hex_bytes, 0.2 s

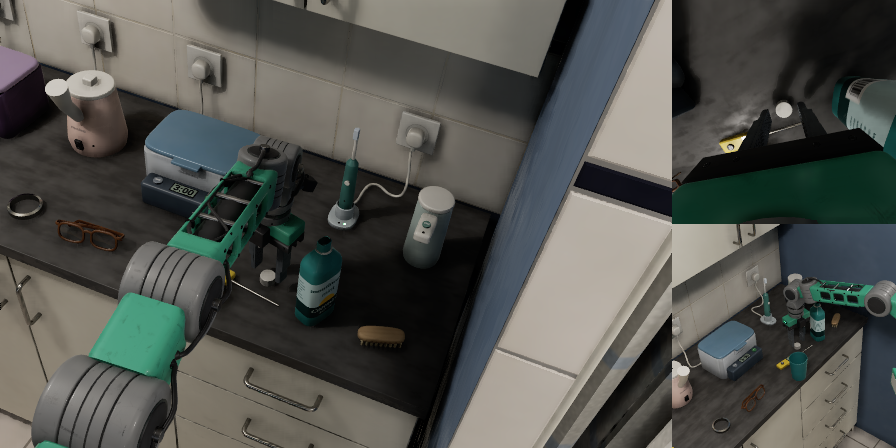R -15 987 871, 0 100 2, 83 1 -56, 46. Camera 1026, 8 70 71, 99 -11 0

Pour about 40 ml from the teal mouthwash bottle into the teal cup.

74785A68E86194C81B787
